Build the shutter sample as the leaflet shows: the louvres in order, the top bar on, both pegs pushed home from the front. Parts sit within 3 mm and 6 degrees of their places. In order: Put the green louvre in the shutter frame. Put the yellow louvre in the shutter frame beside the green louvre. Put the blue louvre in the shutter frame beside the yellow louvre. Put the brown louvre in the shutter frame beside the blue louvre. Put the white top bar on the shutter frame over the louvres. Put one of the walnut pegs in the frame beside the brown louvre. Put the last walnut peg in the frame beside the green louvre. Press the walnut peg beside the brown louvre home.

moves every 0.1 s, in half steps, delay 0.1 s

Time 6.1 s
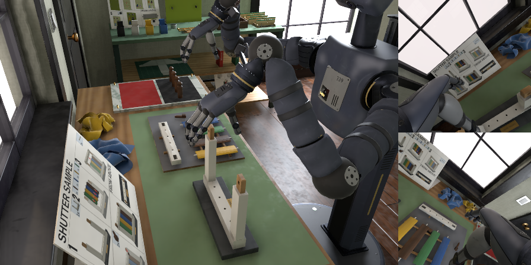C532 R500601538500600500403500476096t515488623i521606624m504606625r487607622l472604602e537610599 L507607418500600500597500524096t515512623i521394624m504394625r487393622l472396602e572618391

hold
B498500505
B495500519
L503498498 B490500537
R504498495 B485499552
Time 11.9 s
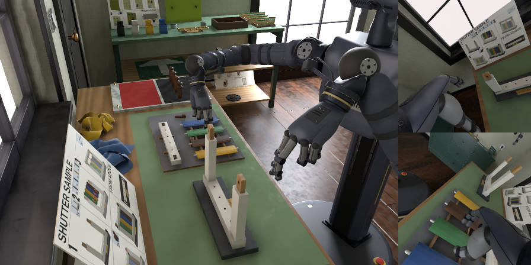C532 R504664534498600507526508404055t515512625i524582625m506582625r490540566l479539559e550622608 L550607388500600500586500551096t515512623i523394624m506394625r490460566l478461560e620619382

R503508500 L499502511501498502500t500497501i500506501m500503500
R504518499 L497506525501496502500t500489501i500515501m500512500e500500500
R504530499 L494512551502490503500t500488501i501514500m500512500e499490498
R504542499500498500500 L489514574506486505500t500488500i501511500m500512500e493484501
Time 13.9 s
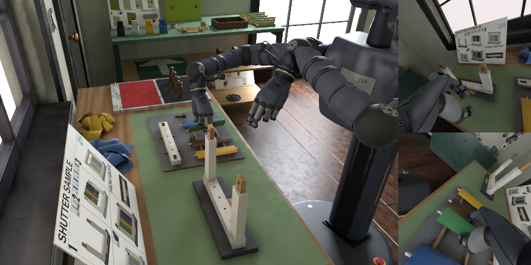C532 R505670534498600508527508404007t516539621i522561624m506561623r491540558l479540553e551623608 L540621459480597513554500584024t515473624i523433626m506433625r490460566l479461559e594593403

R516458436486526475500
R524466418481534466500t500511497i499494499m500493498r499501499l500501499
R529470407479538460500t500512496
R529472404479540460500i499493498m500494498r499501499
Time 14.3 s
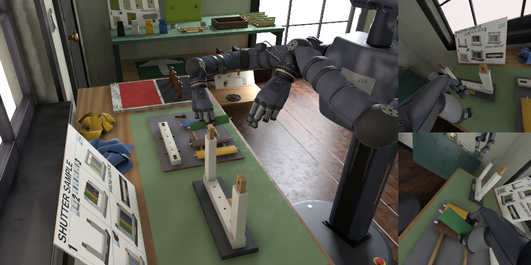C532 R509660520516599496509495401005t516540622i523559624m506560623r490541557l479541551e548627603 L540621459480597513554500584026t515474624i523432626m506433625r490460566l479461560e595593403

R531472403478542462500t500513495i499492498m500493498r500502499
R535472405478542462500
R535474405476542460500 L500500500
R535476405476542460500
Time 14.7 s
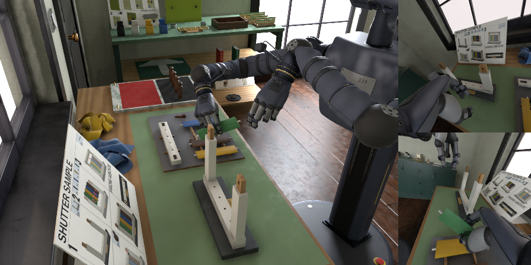C532 R517654498540587472475481405004t516539622i523559625m506559624r490543556l478541551e546635597 L540621459480597513554500584026t515474624i523432626m506433625r490460566l479461560e595593403

R536476406478542462500
R537478411479540463500t501515494m499493497e501524482
R530480428482534471500
R522484450486524478500
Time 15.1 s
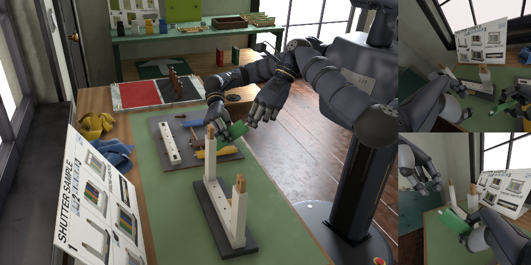C532 R525648476550567445441480422004t516539622i523559625m506559624r490543556l478541551e546642592 L540621459480597513554500584026t515474624i523432626m506433625r490460566l479461560e595594403

R511492471492514486500
R503498488
hold
R500500500498502501500
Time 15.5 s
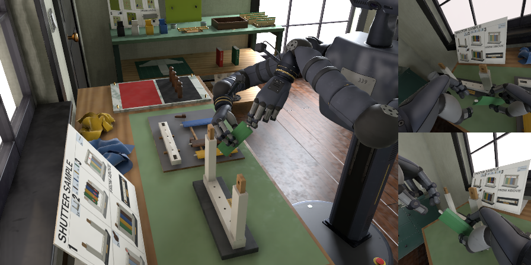C532 R528645468550557435430482431004t516540622i523559625m506559624r490543556l478541551e546644590 L540621459480597513554500584026t515474624i523432626m506433625r490460566l479461560e595594403

hold
R500500500500500500500
R500500500
hold
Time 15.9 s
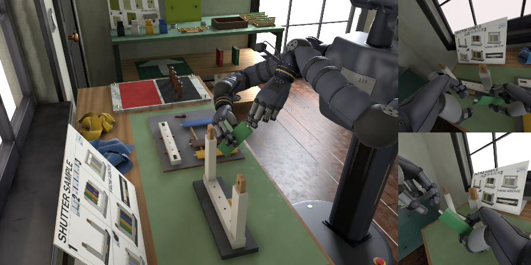C532 R528645468549557434430481431004t516540622i523559625m506559624r490543556l478541551e546645590 L540621459480597513554500584026t515474624i523432626m506433625r490460566l479461560e595594403

L497506502499502498500
L491514505499504498500t500495500i500505500m500504500e500490503
L485524509497506500500i500506500m500505500e501480502
L479532512497506500500t500495500m500505500e498480507
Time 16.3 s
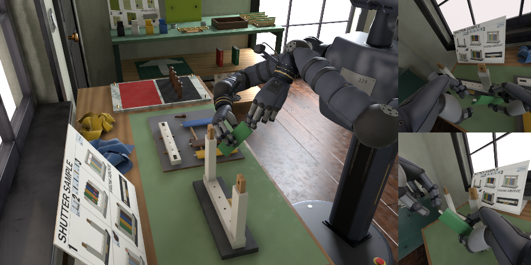C532 R528645468549557434430482431004t516540622i523559625m506559624r490543556l478541551e546645590 L539623460481597513555500583024t515473624i523433626m506433625r490460566l479461560e594593403

L478534514497506500500t500495499i500503499m500502499e496478511
L480532513t500499500i500501500m500501500e496480511
L485524509e496484511
L491512505t500498500i500504500m500503500e496488511
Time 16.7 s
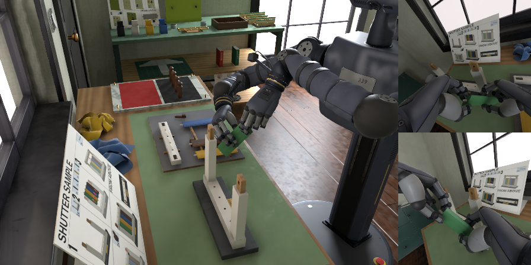C532 R527645468549557434430482431004t516540622i523559625m506559624r490543556l478541551e546645590 L534630463481598511558502581013t515467624i523439625m506438625r490460566l479461560e594588405

L497504502t500496500i500506500m500505500e500492503
Li500506500
Lt500498500i500506499m500504500
Rt500511496i499494498m500495498 Lt500501500i500501499m500505500
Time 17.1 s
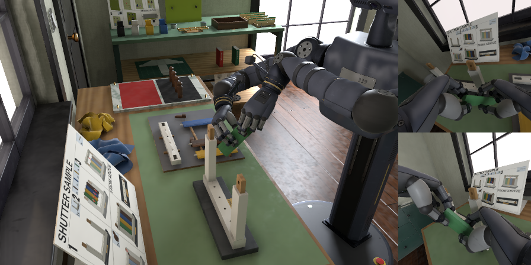C532 R528645468549557434430482431004t516540622i523559625m506559624r490543556l478541551e546645590 L533632463481598511558502581008t515466624i524443626m506442625r490460566l479461560e593586406

R500498497t500504499i500498500m500498500 L500500497m500505500
R502496496t500499500i500501500m500501500 L502498496t500494498i499503499m500501499
R502496496t500498500i500502500m500502500 L502498496t501485495i499507498m500502497r500500498l500500498
R499494498t500497500i500504500m500503500 L502498493t502479493i498510497m500506496r500500497
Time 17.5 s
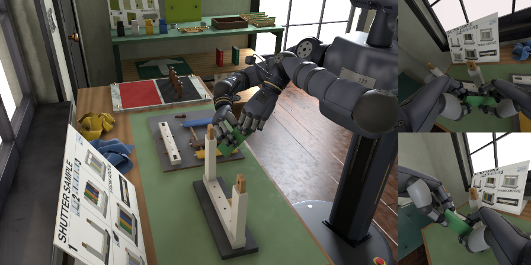C532 R528645468549557434430482431006t516538623i523559625m506560625r490543556l478541551e546645589 L533631463481598512558502581007t515467625i524444625m506445626r490460566l479461560e594586406

R491488505t500497500i500504500m500504500 L505500491499500498500t502479493i498511496m499508496r500500497l501500497
R480482513501498502500t500486501i500512500m500512500r500498504l500500503 L509504488499502498500m499509496r500500497
R473482524505494506500t500478501i500519500m500519500l500499503 L510506480496506495500t502481493r500500497l501499498
R471488531507486512500t499480501i501516500r500498506l501498506 L510506467492512493500t503481493r500500497l500500498
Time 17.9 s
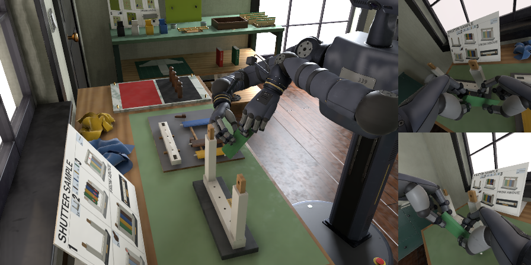C532 R525642469550558435430481431019t516532623i523566625m506566625r490542557l478541552e545643589 L534632461482598511559502581004t515464624i524445626m506444625r490460562l479461556e595586404

R476502534512478521500m500509500 L502498450485520491500r500500497l500500498
R483516534515470529500r500500504l500500503 L495492438482526486500
R488528530520464535500r500500502l500500502 L490492429479530483500r500499497l500499498
R491534530521462537500t500499500r500500502l500500502 L490494422475532481500
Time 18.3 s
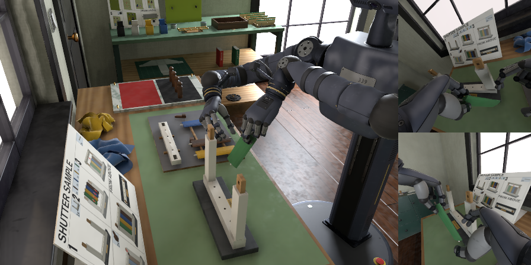C532 R520643477549570448445478419054t515512624i524582625m506582625r490541563l479539557e543640590 L535632451490599503570504571004t515464624i524445626m506444625r490460559l479460554e600585398

R492534532522460538500r500500502 L490494422474534482500e535478473
R493534533522460538500 L489492425474536482500r499499499l500499498
R491536535522460538500 L491492426475534481500
R491538535522460538500 L491494426476532483500
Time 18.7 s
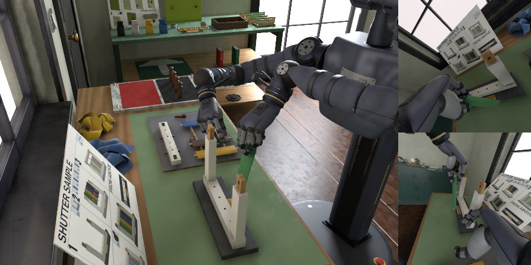C532 R518651485537589475478482404056t515511624i524582625m506582625r490541566l479539559e540637587 L533630433503599485587505550004t515464624i524445626m506444625r490459557l478459552e607581392

R493536533521460540500 L486496430479528486500r500498499
R493536533520462538500 L484500437483522488500
R495532532517468532500 L484504447489516493500
R498526527515474526500 L482508458495508496500
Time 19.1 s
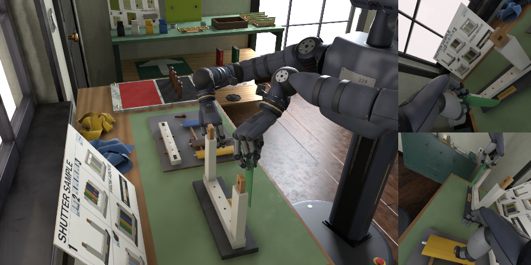C532 R515660493513599498512496401056t515511624i524582625m506582625r490541566l479539559e538635585 L530630417509594468595501530004t515464624i524445626m506444625r490457556l478459551e612581388

R499516518511482517500 L485506471t503481493i497512495
R499510508507490509500 L491502485
L495500494
hold
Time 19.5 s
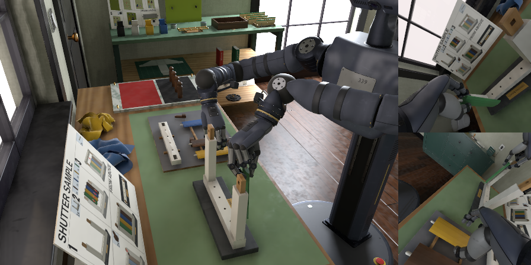C532 R514665498499600508526508404056t515511624i524582625m506582625r490541566l479539559e537634586 L527631410510593466596500527004t515464624i525445625m506444625r490457556l478459551e613583387

hold
L496500498501496504500
L488500494502492506500
L475502491502492506500
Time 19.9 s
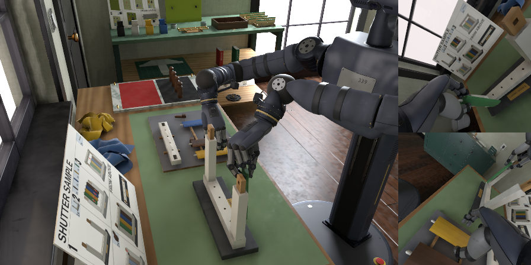C532 R514665498498600508526508404056t515511624i524582625m506582625r490541566l479539559e537634586 L526631409509594466596501528004t515464624i525445625m506444625r490457556l478459551e612583387

L469504489502492506500e484500512
L473504491501494504500
R501500502 L481502495
L490502497
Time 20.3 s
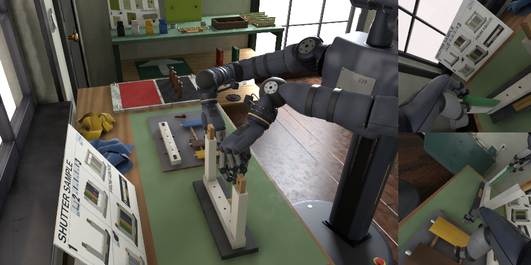C532 R514665498498600508526508404056t515511624i524582625m506582625r490541566l479539559e537634586 L520632407507594468594504533004t515464624i525445625m506444625r490457556l478459551e609583389

L496500498
Lt504481493i496512495
hold
L503500500
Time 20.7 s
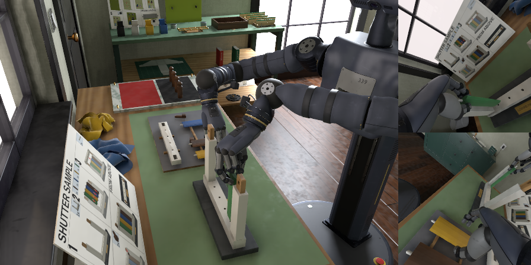C532 R514665498498600508526508404056t515511624i524582625m506582625r490541566l479539559e537634586 L519632407507594468594504533004t515464624i524445625m506444625r490457556l478459551e609584390

hold
hold
L500500500
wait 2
L500500500502502499500
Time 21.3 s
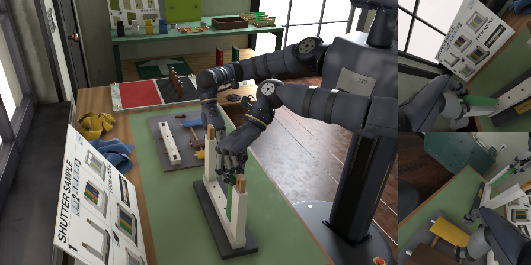C532 R514665498498600508526508404056t515511624i524582625m506582625r490541566l479539559e537634586 L519632407507594468594504533004t515464624i523445626m506445625r490457556l478459551e609584390

hold
L500500500503504498500
L502500499506506498500
L502500499504506499500
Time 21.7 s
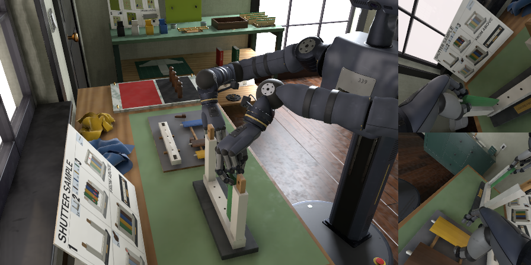C532 R514665498498600508526508404056t515511624i524582625m506582625r490541566l479539559e537634586 L519632407508595469595503532004t515464624i523445626m506445625r490457556l478459551e609584389

hold
L501502502
L501504502
L500508500
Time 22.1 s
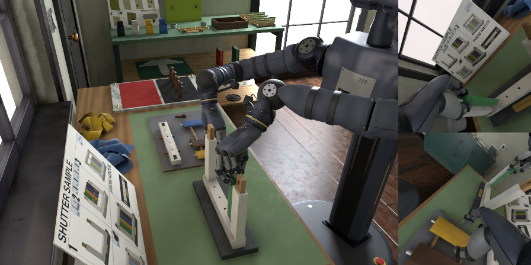C532 R514665498498600508526508404056t515511624i524582625m506582625r490541566l479539559e537634586 L519632407507595470596502529004t515464624i523445626m506445625r490457556l478459551e610585389

L500510500
L500510500
L500510500
L500510500t503481493m500507496
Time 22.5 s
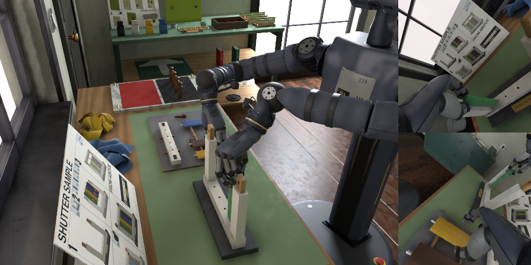C532 R514665498498600508526508404056t515511624i524582625m506582625r490541566l479539559e537634586 L519634407507595470596502529004t515464624i523445626m506445625r490457556l478459551e610586389

L500508500
L500506500
hold
L500500500
